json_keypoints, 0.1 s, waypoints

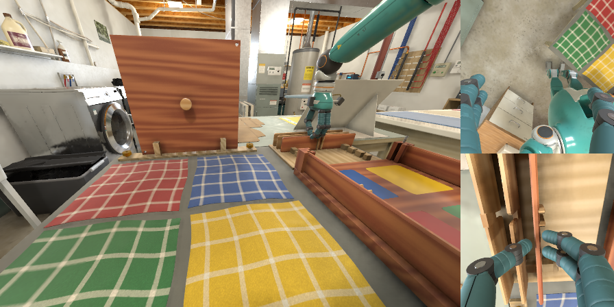R 335 -685 78, 0 0 -100, -80 59 0, 12, tips 0 -15 145, 12 14 147, -12 14 146. L 333 286 526, 0 0 -100, 0 -100 0, 126, tips 0 75 145, 12 -74 147, -12 -74 147. Base. Head -46 25. Camera 172 -66 254, 63 -65 -42, -72 -70 0
{"right": {"points": [335.3, -684.6, 197.6, 348.1, -694.3, 77.6, 322.2, -675.1, 77.6], "thumb": [0.0, -15.3, 145.1], "index": [11.5, 14.3, 146.7], "middle": [-11.5, 13.7, 146.5]}, "left": {"points": [333.4, 285.6, 645.6, 333.1, 212.8, 525.4, 333.3, 358.9, 525.7], "thumb": [0.0, 75.1, 145.4], "index": [11.5, -74.1, 146.5], "middle": [-11.5, -74.1, 146.5]}, "base": [0.0, 0.0, 0.000], "head": [-0.801, 0.435]}

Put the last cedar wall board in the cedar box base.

{"right": {"points": [334.9, -685.0, 194.4, 348.0, -694.7, 74.4, 321.7, -675.4, 74.4], "thumb": [0.0, -16.1, 145.4], "index": [11.5, 13.8, 147.0], "middle": [-11.5, 14.8, 146.8]}, "left": {"points": [332.8, 285.9, 645.9, 332.4, 213.2, 525.8, 332.7, 359.3, 526.1]}, "head": [-0.799, 0.435]}
